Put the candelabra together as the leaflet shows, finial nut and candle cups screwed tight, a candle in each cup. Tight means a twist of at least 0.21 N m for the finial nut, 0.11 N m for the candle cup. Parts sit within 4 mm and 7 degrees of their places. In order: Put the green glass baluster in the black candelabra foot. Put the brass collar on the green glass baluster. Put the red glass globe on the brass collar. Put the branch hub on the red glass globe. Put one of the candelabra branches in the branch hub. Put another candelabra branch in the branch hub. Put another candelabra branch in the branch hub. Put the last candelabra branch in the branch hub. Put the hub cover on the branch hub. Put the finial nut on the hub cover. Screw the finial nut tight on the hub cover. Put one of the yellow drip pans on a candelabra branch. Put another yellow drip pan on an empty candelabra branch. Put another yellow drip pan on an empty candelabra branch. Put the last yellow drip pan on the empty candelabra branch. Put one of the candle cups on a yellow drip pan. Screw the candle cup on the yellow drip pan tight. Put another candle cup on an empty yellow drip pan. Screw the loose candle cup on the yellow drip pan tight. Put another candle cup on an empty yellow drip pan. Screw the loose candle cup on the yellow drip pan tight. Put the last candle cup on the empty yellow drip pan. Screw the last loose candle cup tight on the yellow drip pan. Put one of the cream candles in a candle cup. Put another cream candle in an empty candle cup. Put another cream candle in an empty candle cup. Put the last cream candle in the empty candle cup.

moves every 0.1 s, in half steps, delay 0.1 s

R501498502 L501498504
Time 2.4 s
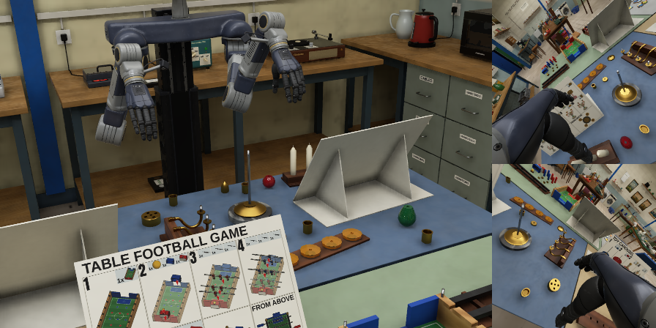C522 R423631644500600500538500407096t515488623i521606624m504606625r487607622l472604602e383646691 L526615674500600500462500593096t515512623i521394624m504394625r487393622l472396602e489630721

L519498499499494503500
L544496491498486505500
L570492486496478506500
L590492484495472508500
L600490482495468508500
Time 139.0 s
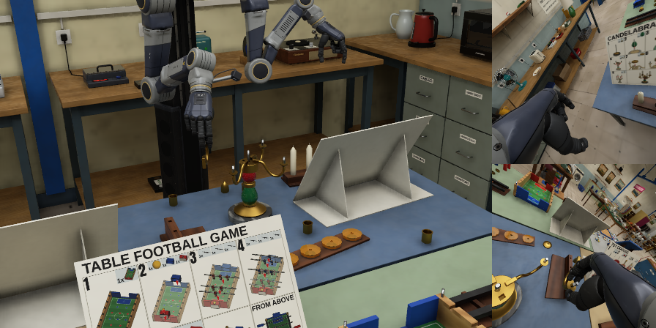C522 R469632616500600496498496400015t515531624i525560625m506562626r490542556l478542551e424615700 L578607758500600500405500530043t515493624i515413626m506456574r490460566l479461560e509614751

hold
hold
hold
hold
hold
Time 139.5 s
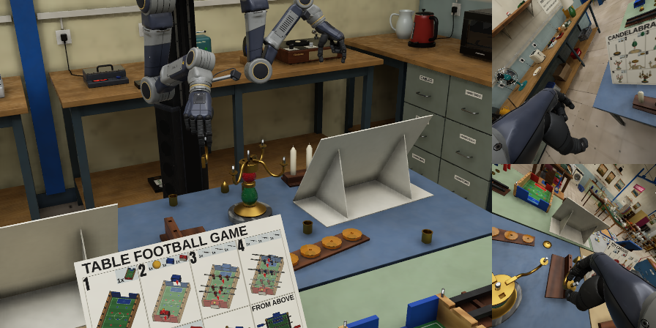C522 R468632617500600496498496400015t515531624i525560625m506562626r490542556l478542551e423614700 L578607759500600499404501529043t515493624i515413626m506456574r490460566l479461560e509614751

R500496504500490500500
R499490513500478500500
R500490522500470500500
R501492525500466500500
R501498525501464502500
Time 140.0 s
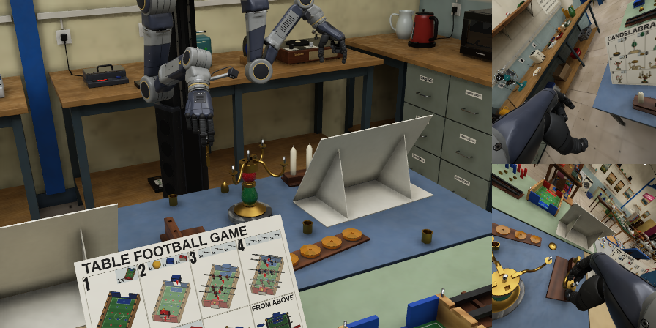C522 R469631618500600496512496401015t515531624i525560625m506562626r490542556l478542551e422614703 L578607758500600500404500530043t515493624i515413626m506456574r490460566l479461560e509614751

R503500525501464502500
R506502526502464499500
R505502528502464499500
R503504529501464502500
R503506529501464502500
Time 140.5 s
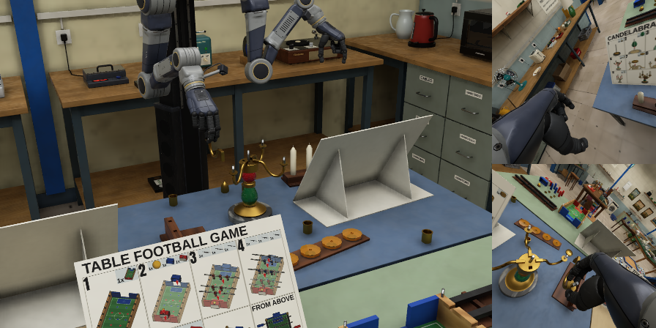C522 R470631625500600497545498411015t515531624i525560625m506562626r490542556l478542551e419612709 L578607758500600500404500530043t515493624i515413626m506456574r490460566l479461560e509614751

R505506528500464500500
R505508528500464500500
R504510526501464502500
R504512526501464502500
R503514525501466502500i497487495m500486493r500501499
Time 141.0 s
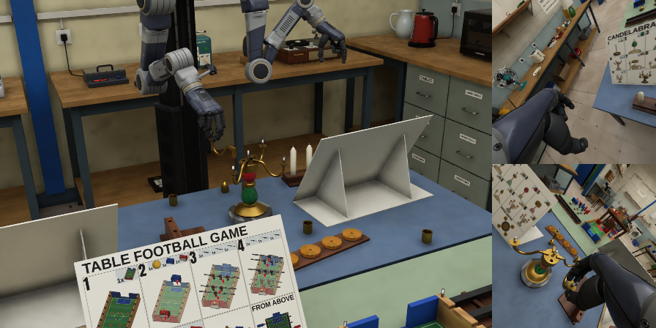C522 R472633633499600498573499431015t515531624i525560625m506562626r490542556l478542551e417611712 L578607758500600500404500530043t515493624i515413626m506456574r490460566l479461560e509614751

R502514523501468502500
R501514519500472500500
R499514515500478500500
R500512511502484499500
R500510506502488499500
